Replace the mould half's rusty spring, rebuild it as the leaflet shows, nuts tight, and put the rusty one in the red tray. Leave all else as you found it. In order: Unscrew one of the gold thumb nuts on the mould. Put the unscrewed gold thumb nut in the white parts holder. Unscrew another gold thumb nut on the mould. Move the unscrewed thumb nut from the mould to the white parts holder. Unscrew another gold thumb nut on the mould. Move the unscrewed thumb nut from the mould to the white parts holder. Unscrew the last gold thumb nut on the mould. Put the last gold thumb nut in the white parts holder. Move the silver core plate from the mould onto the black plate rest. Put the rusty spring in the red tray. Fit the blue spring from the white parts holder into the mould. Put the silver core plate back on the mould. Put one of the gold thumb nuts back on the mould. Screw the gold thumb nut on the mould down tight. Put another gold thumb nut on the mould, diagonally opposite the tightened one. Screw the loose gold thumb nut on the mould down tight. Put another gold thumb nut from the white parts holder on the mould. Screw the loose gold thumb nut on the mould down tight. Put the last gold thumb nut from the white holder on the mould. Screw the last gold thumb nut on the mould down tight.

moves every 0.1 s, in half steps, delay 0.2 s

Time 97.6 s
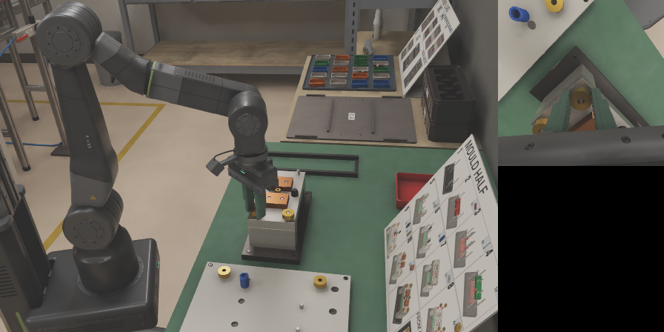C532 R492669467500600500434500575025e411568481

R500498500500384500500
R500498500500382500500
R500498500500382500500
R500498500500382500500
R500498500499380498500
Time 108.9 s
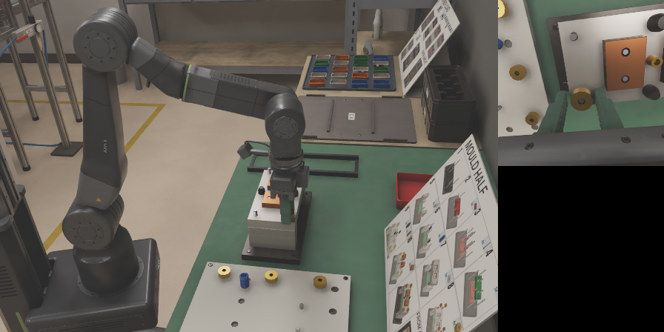C532 R510670463500600500523500597034e428572480

R498498501500550500500
R500498500500594500500
R500498500500614500500
R498500501500618500500
R498500501500620500500
R497498500500620500500
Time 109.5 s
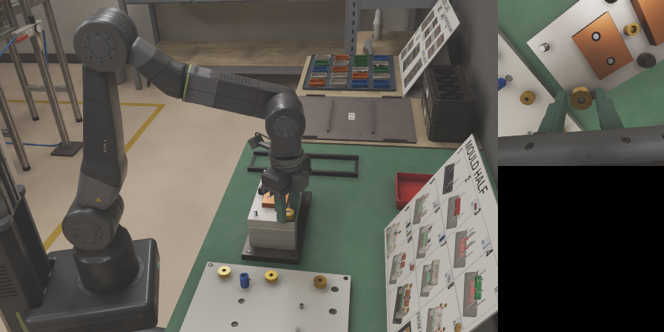C532 R510670463500600500573500568034e428572480

R497498500500618500500
R498498501500618500500
R498500501500620500500
R500500500500620500500
R499500498500618500500
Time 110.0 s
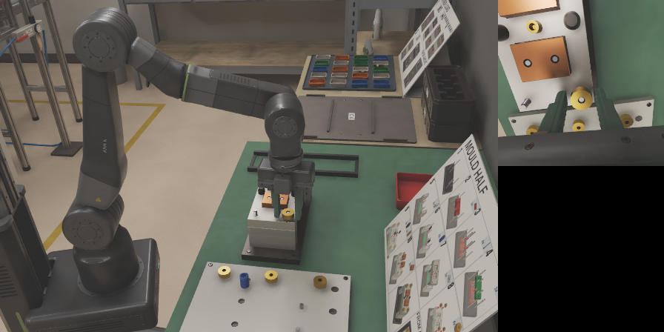C532 R510669463500600500588500453034e427571480

R497498500500618500500
R498498501500618500500
R498498501500618500500
R498500501502620499500
R498500501502620499500
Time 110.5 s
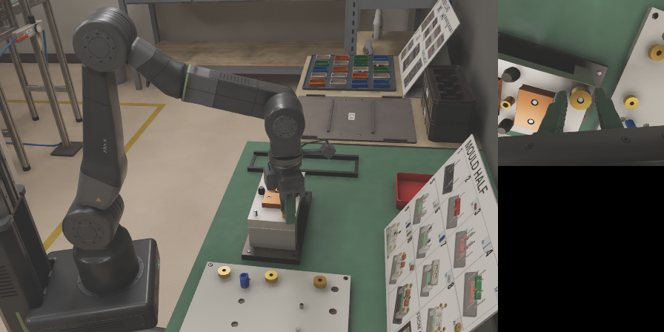C532 R510669463500600500507500400034e427571480

R497498500500618500500
R497498500500618500500
R498498501502620499500
R498500501502612499465
R499500498500568500500
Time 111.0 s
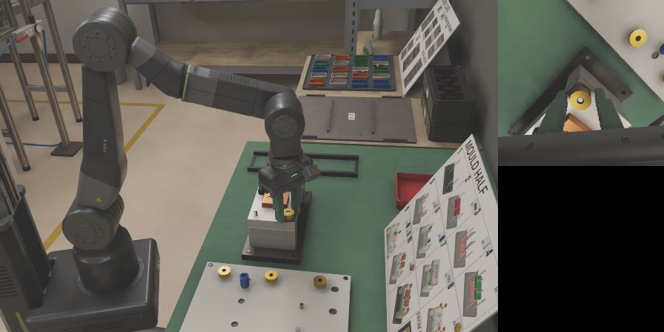C532 R510669463500600500413500450034e427571480

R499500498500524500500
R498498501
hold
hold
R498498501500490500500
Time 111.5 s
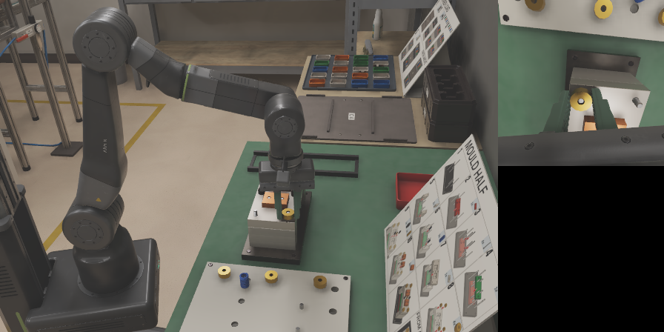C532 R510670463500600500400500502025e427571480

R498498501500450500500
R498498501500406500500
R498498501500386500500
R498498501500382500500
R496498501500380500500
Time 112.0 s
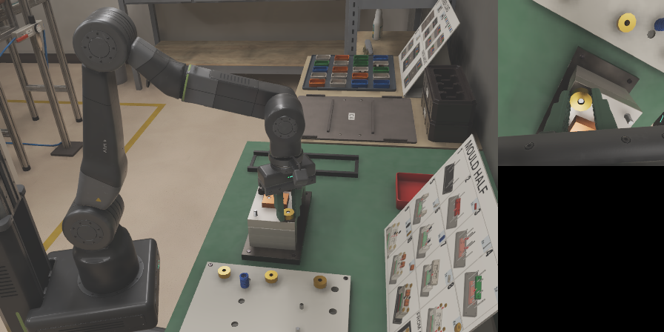C532 R510670463500600500416500446025e427571480

R496498501500380500500
R496498501499382498500
R496498501499382498500
R496498501498380501500
R497498500498380501500
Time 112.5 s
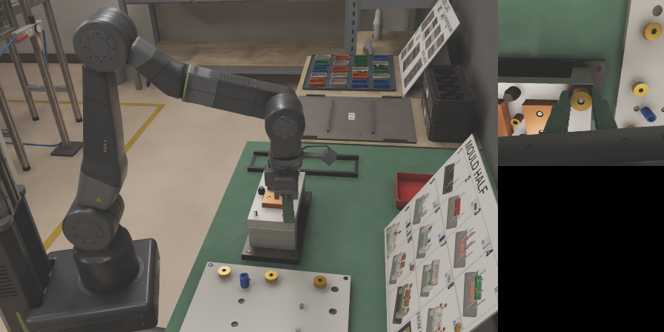C532 R510670463501600500501500400025e427571480

R497498500497382500500
R497498500499382498500
R497498500499380498500
R497498500499380498500
R497498500499382498500
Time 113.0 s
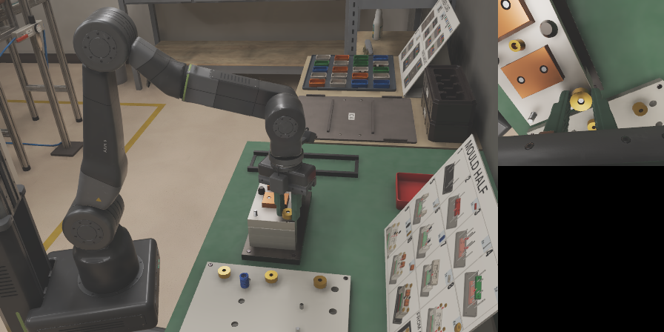C532 R510670463500600501591500458025e427572480

R499498498499382498500
R499498498499380498500
R499498498499380498500
R499498498499382498500
R499498498499390498510
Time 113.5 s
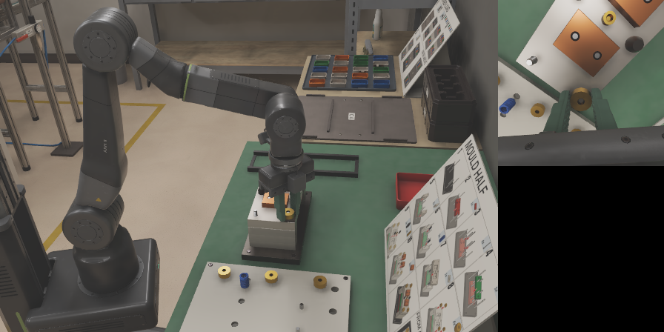C532 R510669463499600500577500564025e428572480

R499498498499430498509
hold
R500498500502496499500
hold
hold
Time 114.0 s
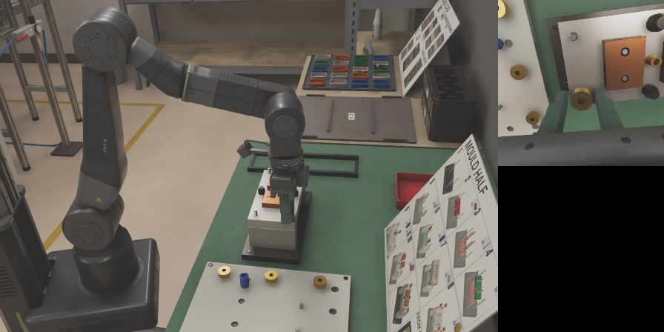C532 R510669463500600500523500597034e427571480

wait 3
R497500500500550500500
R497500500500600500500
R498498501500618500500
R498498501500618500500
R498500501500618500500
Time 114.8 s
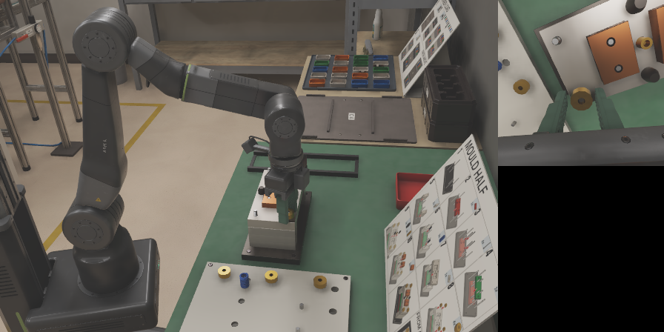C532 R510669463500600500557499582034e427571480

R497500500500620500500
R497498500500620500500
R498498501501618502500
R498500501501618502500
R500500500500618500500
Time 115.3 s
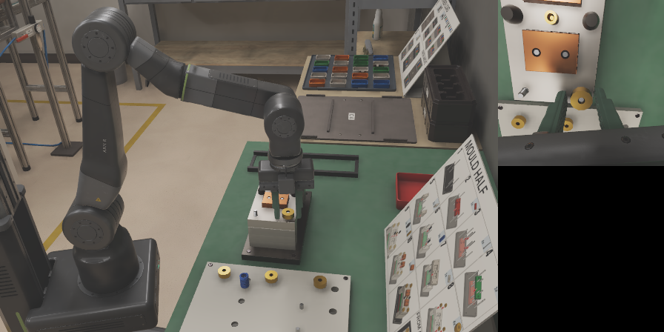C532 R510669463500600500597499474034e427571480

R499498498500618500500
R497498500500620500500
R498500501500620500500
R498500501500618500500
R498498501502618499500
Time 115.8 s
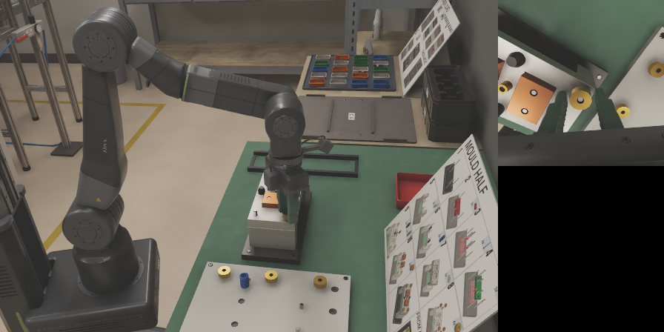C532 R510669463500600500529500404034e427571480

R498498501502620499500
R497498500500620500500
R499500498500618500500
R500500500500618500500
R498498501500618500500
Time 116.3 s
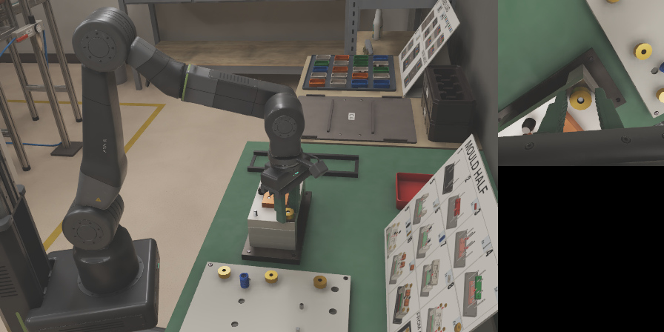C532 R510669463500600500426500432034e427571480

R498498501500618500500
R498498501502620499500
R498500501502620499500
R497498500500610500465
R497498500500568500500
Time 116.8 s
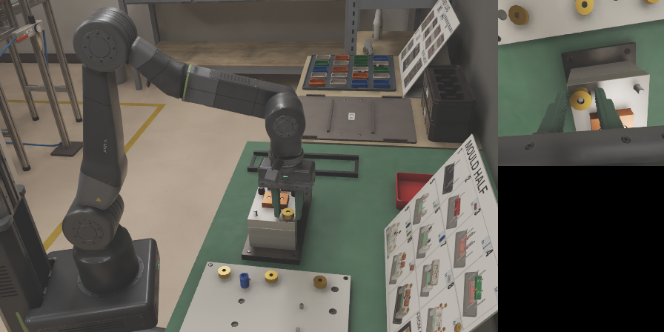C532 R510669463500600500407500537034e427572480

R500500500500524500500
hold
hold
R497498500
R497498500499492498500
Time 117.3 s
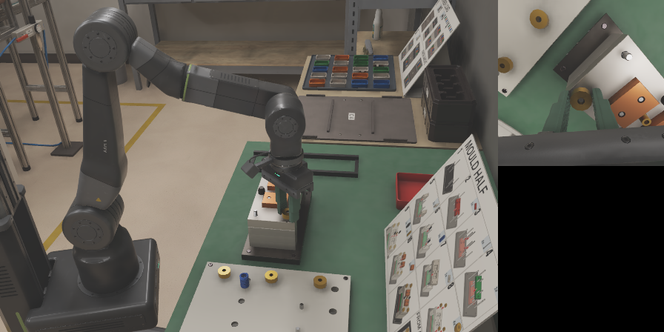C532 R510669463500600500439500579026e428572480

R497498500499450498500
R497498500500406500500
R497498500500386500500
R497498500500382500500
R497498500500380500500
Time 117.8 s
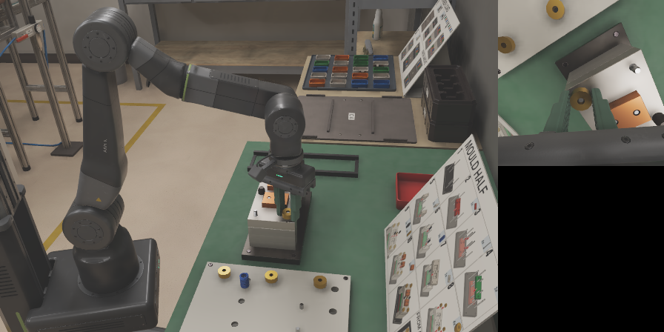C532 R510669463500600500414500552026e427571480

R497498500499380498500
R497498500499382498500
R497498500500382500500
R497498500500380500500
R497498500500380500500
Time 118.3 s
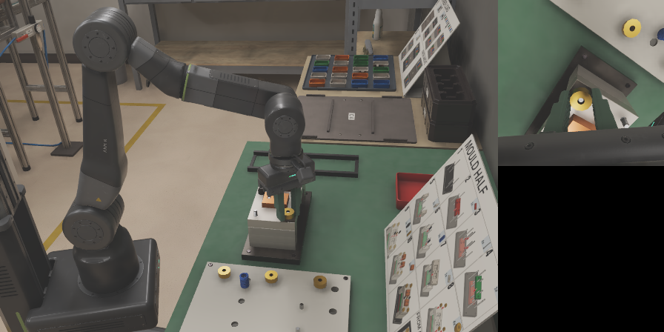C532 R510669463500600500416500446026e427571480

R497498500500382500500
R497498500499382498500
R497498500499380498500
R497498500500380500500
R497498500498382501500
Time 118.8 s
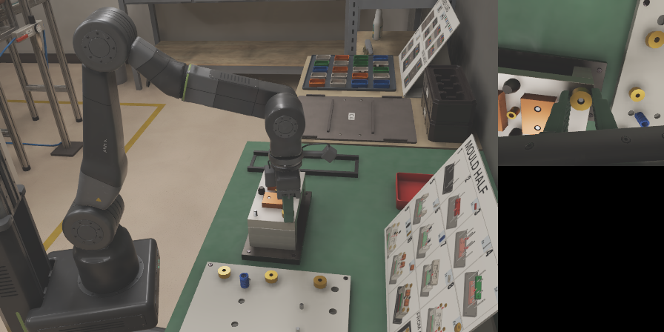C532 R510669463500600500524500403026e427571480

R497498500499382498500
R497498500499382498500
R497498500499380498500
R497498500499380498500
R497498500499382498500
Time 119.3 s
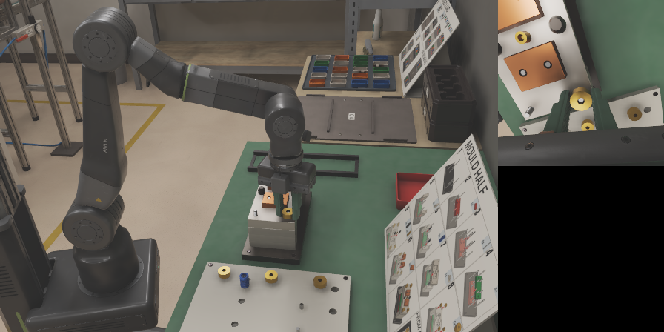C532 R510669463500600500598500479026e427571480

R497498500499382498500
R497498500499380498500
R497498500499380498500
R497498500499390498510
R497498500500430500508
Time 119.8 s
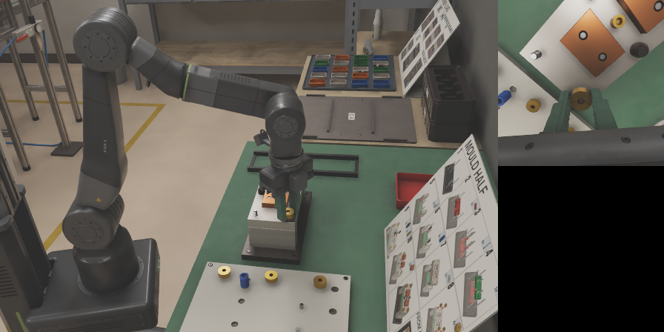C532 R510669463500600500569500572026e427571480

R497498500500474500500
hold
hold
hold
hold
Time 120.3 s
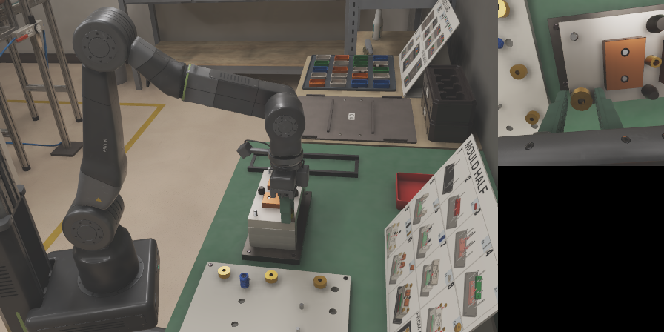C532 R510669463500600500523500597034e427571480

hold
R498500501500550500500
R500500500500600500500
R500498500500618500500
R498498501500618500500
R498498501500618500500
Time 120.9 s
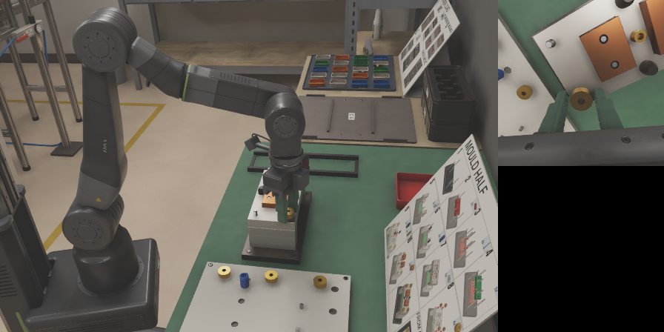C532 R510669463500600500573500568034e427572480

R498498501500620500500
R497500500500620500500
R497500500500618500500
R500498500500618500500
R500498500500620500500
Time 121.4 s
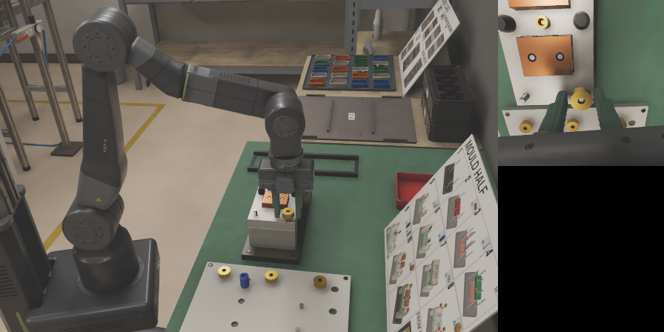C532 R510669463500600500597500474034e427571480

R498500501500620500500
R497500500500618500500
R497498500500618500500
R498498501500618500500
R498498501502618499500
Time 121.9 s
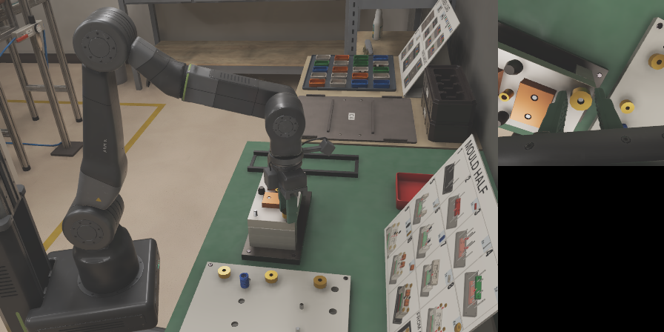C532 R510669463500600500507500400034e427571480

R498500501502620499500
R497500500500620500500
R498500501500618500500
R498498501500618500500
R498498501500618500500
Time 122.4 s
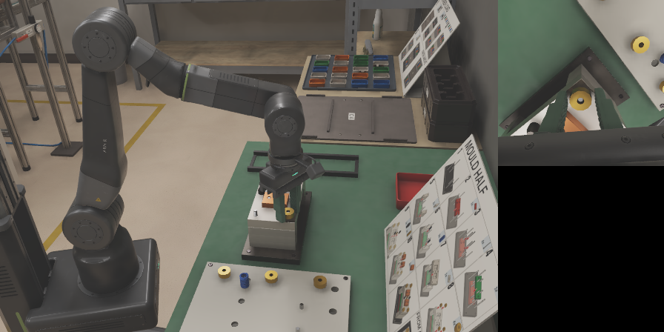C532 R510669463500600500413500450034e427571480

R499498498500620500500
R499498498502620499500
R498500501502618499500
R498500501500610500466
R498498501500570500500
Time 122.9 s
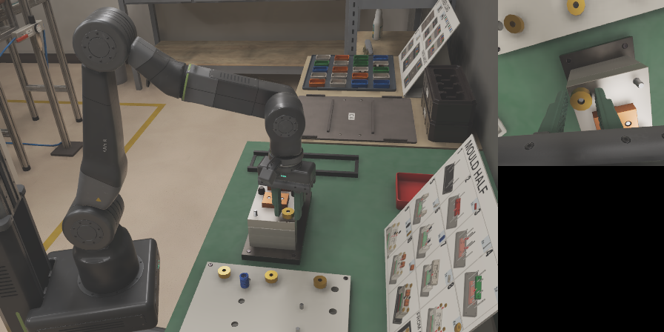C532 R510669463500600500412500547034e427571480

hold
hold
hold
hold
R497500500500492500500
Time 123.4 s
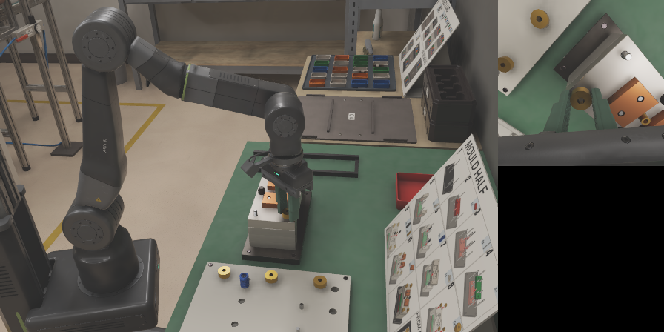C532 R510669463500600500438500579025e427571480

R497500500500450500500
R497500500500406500500
R498500501500386500500
R498500501499382498500
R498500501499380498500
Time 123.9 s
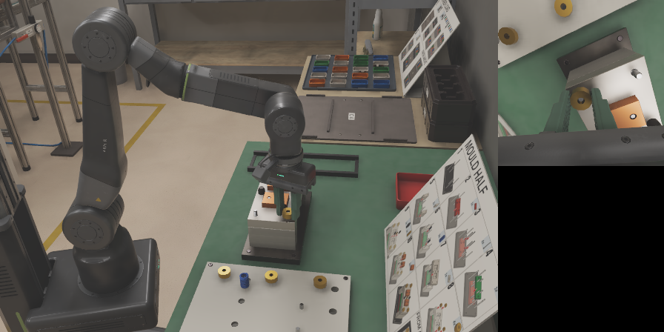C532 R510669463500600500405500532025e427571480

R497500500500380500500
R497500500500382500500
R497500500499382498500
R497500500499380498500
R498500501500380500500
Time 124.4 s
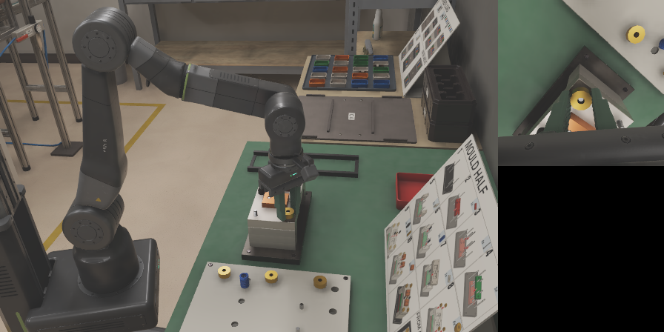C532 R510669463500600500430500428025e427571480

R497500500498382501500
R497500500498382501500
R497500500500380500500
R497500500499380498500
R497500500497382500500
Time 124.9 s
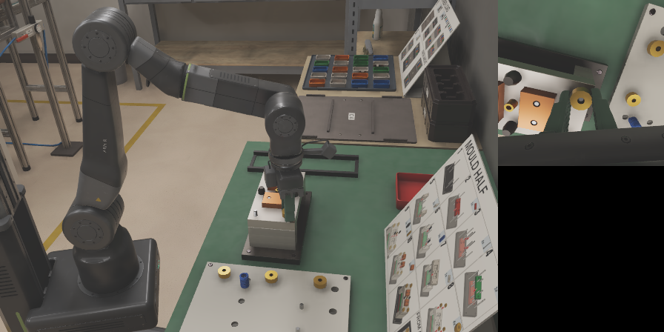C532 R510669463500600500524500403025e427571480

R497500500497382500500
R497500500499380498500
R497500500500380500500
R497500500499382498500
R497500500499382498500
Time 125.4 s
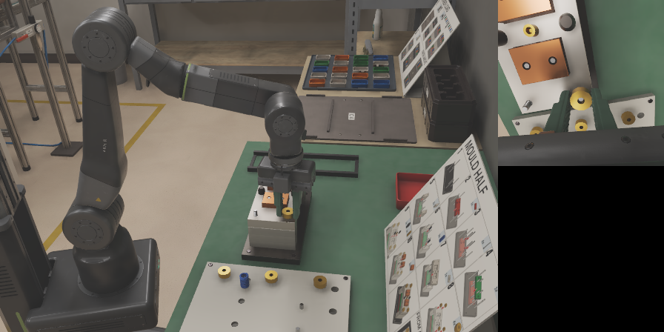C532 R510669463500600500600500491025e427571480

R497500500500380500500
R497500500500380500500
R497500500499382498500
R497500500499390498510
R497500500500430500509
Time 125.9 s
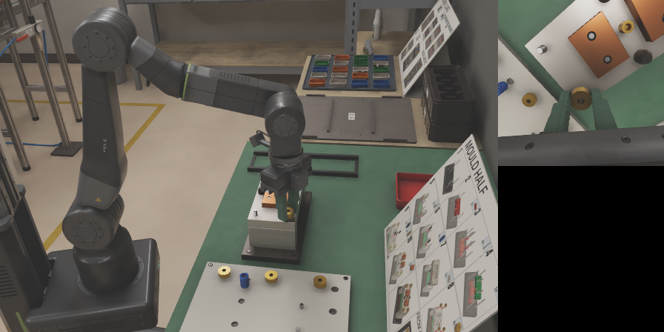C532 R510669463500600500552500586025e427571480

R497500500500474500500
hold
hold
hold
hold
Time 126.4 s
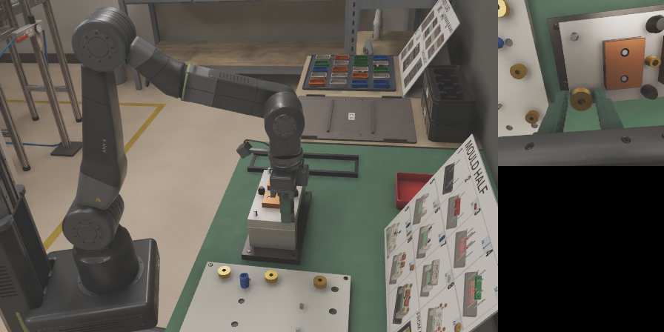C532 R510669463500600500522500597034e427571480

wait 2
R500498500500550500500
R500498500500600500500
R498500501500618500500
R498500501500618500500
R498498501500618500500
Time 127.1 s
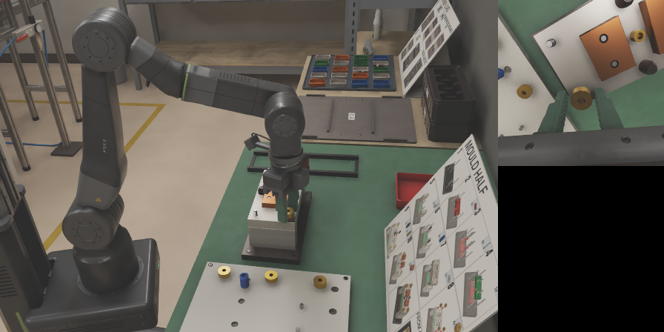C532 R510669463500600500573500568034e427571480

R498498501500620500500
R498498501500620500500
R497500500500618500500
R499500498500618500500
R500498500502620499500
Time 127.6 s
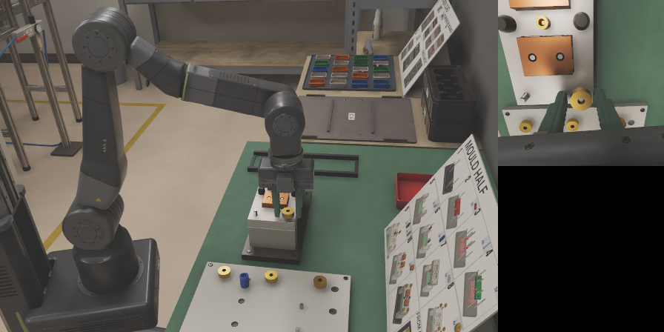C532 R510669463500600500593500464034e427571480

R498498501502620499500
R497498500500618500500
R498500501500618500500
R498500501500618500500
R498500501500618500500
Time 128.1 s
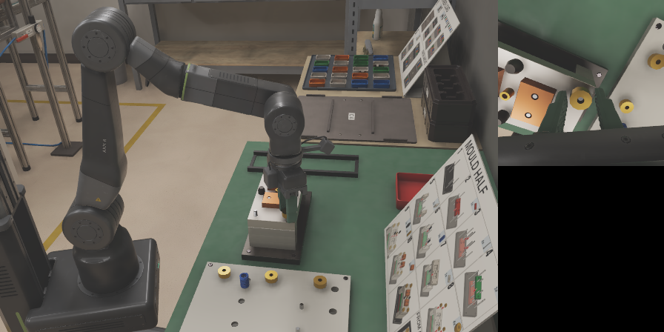C532 R510669463500600500508500400034e427571480

R498498501502620499500
R497498500502620499500
R497498500502618499500
R500500500500618500500
R500500500500620500500
